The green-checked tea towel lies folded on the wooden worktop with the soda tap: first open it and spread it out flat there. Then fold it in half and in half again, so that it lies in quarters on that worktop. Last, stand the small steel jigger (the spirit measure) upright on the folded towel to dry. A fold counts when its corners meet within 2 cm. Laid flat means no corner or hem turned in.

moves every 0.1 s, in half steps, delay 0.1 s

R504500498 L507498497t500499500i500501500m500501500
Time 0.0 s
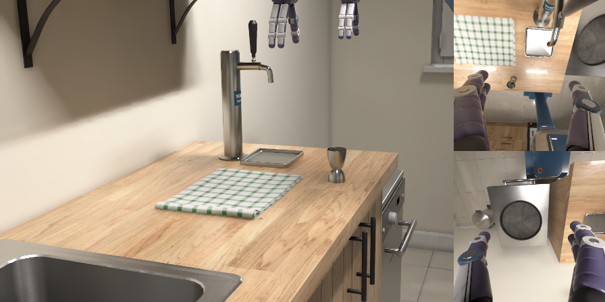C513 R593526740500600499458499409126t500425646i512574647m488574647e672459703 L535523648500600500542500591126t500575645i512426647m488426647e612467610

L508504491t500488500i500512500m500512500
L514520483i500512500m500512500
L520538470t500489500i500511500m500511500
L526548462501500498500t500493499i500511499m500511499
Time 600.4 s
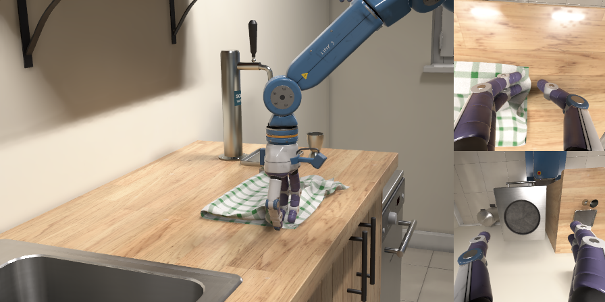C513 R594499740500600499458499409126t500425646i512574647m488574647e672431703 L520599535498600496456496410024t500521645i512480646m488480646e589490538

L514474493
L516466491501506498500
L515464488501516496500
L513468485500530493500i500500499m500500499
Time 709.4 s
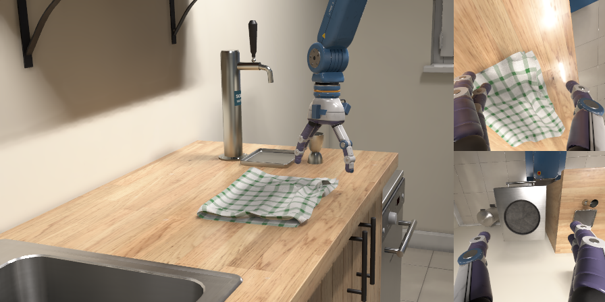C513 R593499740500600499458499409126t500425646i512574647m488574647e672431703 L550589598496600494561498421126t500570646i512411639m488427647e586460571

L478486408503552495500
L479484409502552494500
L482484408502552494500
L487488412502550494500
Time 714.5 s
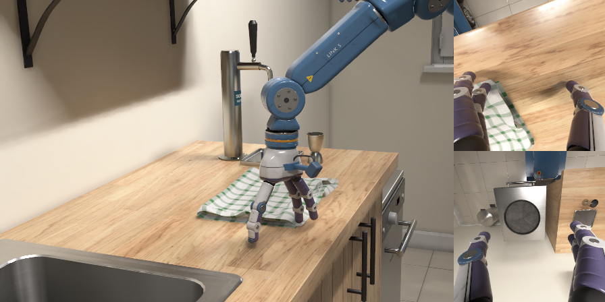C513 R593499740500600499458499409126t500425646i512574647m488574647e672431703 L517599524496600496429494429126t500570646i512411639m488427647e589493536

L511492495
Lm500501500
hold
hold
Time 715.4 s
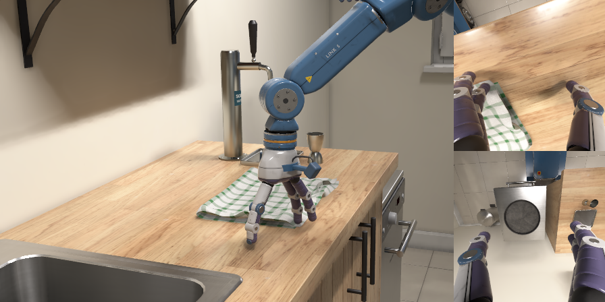C513 R593499740500600499458499409126t500425646i512574647m488574647e672431703 L516599523495600496430494429126t500570646i512411639m488426646e589494537

hold
hold
L512494496
hold
hold
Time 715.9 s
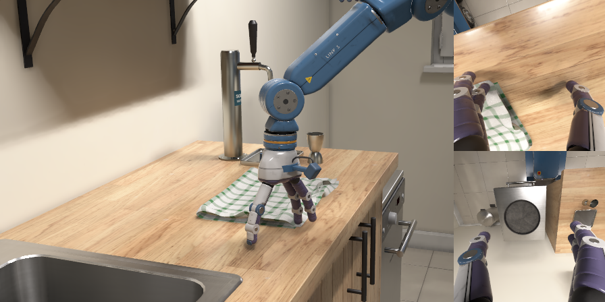C513 R593499740500600499458499409126t500425646i512574647m488574647e672431703 L516599523496600496430494429126t500570646i512411639m488426646e588494537

hold
L515488496
L515484496
L514476497
L516468498
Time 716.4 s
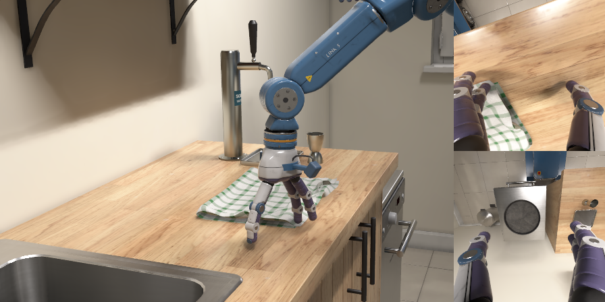C513 R593499740500600499458499409126t500425646i512574647m488574647e672431703 L517598523495600496430494429126t500570646i512411639m488427646e589493536

L523464506501500498500
L532464514
L543472526503498495500
L553480533504498493500
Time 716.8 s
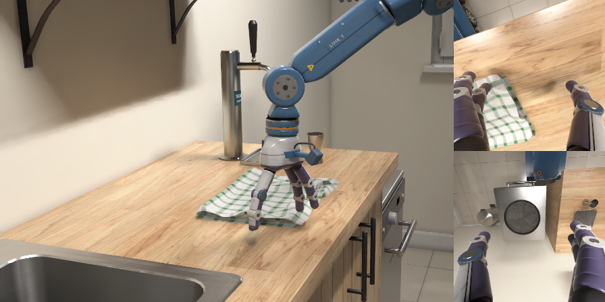C513 R593499740500600499458499409126t500425646i512574647m488574647e672431703 L518593526496600497429495429126t500570646i512411639m488427646e593491532

L553486533506500492500
L547488527504500493500
L535488512
hold
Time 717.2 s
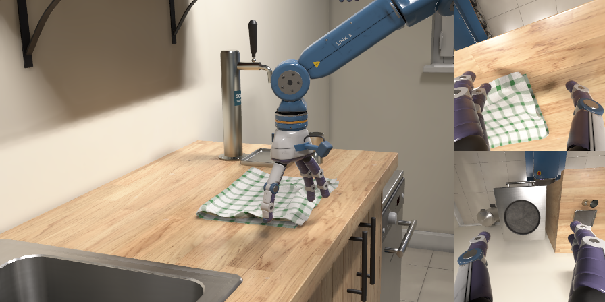C513 R593499740500600499458499409126t500425646i512574647m488574647e672431703 L525592533500600500429500429126t500570646i512411639m488427646e598491527

L522490493
L521490495501500498500
hold
L519490493
hold
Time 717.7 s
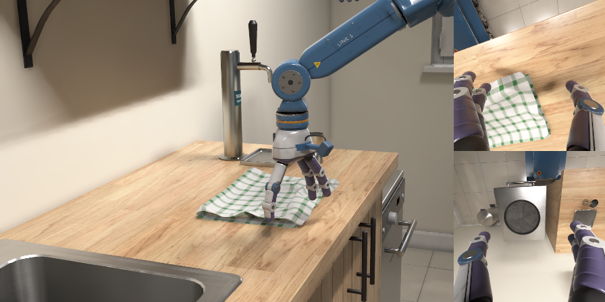C513 R593499740500600499458499409126t500425646i512574647m488574647e672431703 L525592534501600500429501429126t500570646i512411639m488427646e599492526

L519488496500496500500
L523484516500484500500
L528482538499470502500
L530478559497456501500
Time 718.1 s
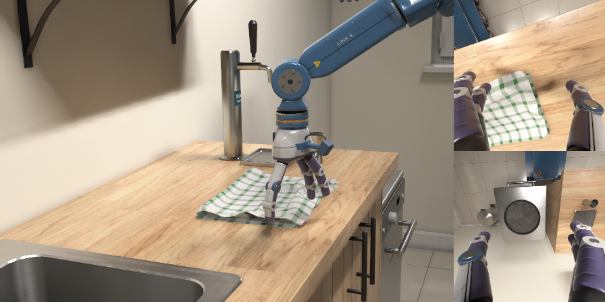C513 R593499740500600499458499409126t500425646i512574647m488574647e672431703 L525591535500600500432501426126t500570646i512411639m488427646e599492526

L532476570497448501500
L532474577497444501500
L531476579499444502500
L530478578499444502500
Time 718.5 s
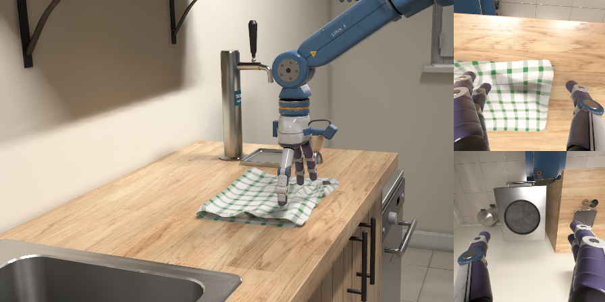C513 R593499740500600499458499409126t500425646i512574647m488574647e672431703 L527588551499600498462497407126t500570646i512411639m488427646e598486529

L527480578499442502500
L526484580499442504500
L525488582498442506500
L523494583498440506500
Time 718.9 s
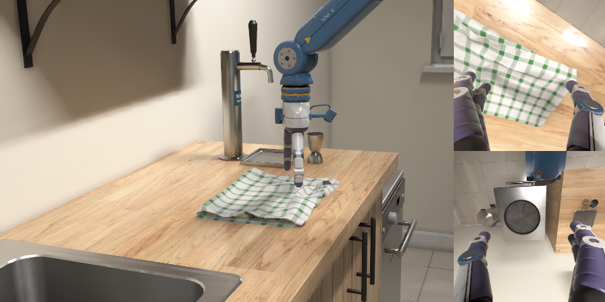C513 R593499740500600499458499409126t500425646i512574647m488574647e672431703 L530585569497600495502495400126t500570646i512411639m488427646e592475540

L519500583500442507500
L516502583499442509500
L515502582498442511500
L513504584499442512500
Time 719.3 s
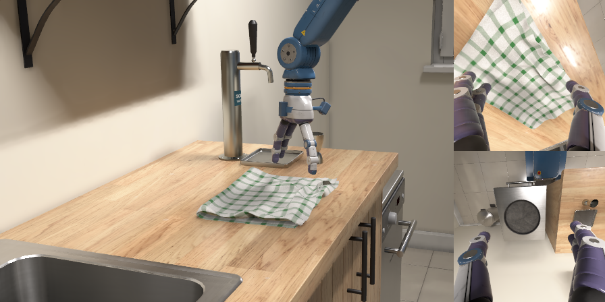C513 R593499740500600499458499409126t500425646i512574647m488574647e672431703 L532585588495599491544494410126t500570646i512411639m488427646e586465563

L512504585499442512500
L512506583499446512500
L510510579499452512500
L507518565499462512500
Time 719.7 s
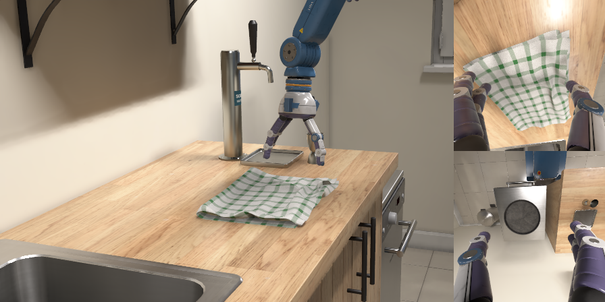C513 R593499740500600499458499409126t500425646i512574647m488574647e672431703 L534587606492599486576497435126t500570646i512411639m488427646e584461590

L507526553499470512500
L506524538501480510500
L507520526500486507500
L504510512499492504500
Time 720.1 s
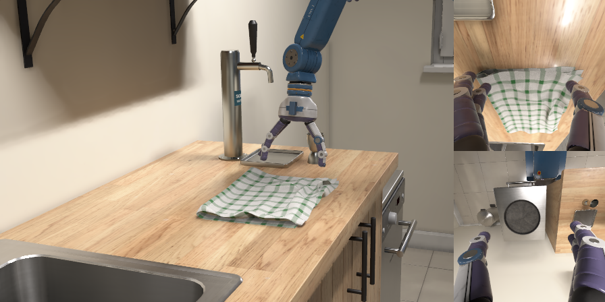C513 R593499740500600499458499409126t500425646i512574647m488574647e672431703 L535591619488598482589502454126t500570646i512411639m488427646e585464608

L503502502
hold
hold
hold
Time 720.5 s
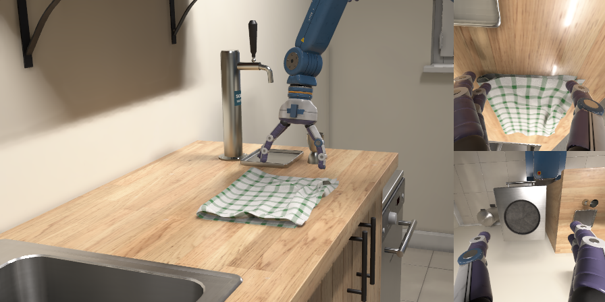C513 R593499740500600499458499409126t500425646i512574647m488574647e672431703 L535593621487597481591504458126t500570646i512411639m488427646e585465612

hold
L502498494
hold
hold
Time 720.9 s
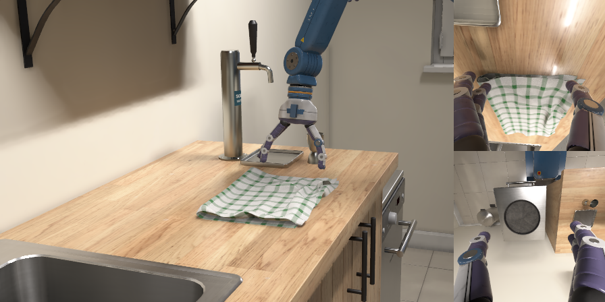C513 R593499740500600499458499409126t500425646i512574647m488574647e672431703 L535593620487597481590504458126t500570646i512411639m488427646e585465611

hold
Lm500505501
Lm500512503
Lm500512503
Lm500511502
Lm500509501
